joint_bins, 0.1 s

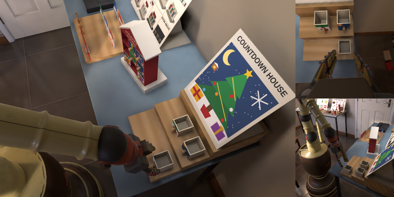R joints 18 -9 30 105 13 33 -28, 555 -138 903, 38 0 -93, 0 -100 0, 61. Torso joints 24. Base. Camera 474 -325 1639, 18 48 -86, 94 -35 0

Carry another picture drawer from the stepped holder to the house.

127 131 130 127 128 125 130 118 128 128 128 128
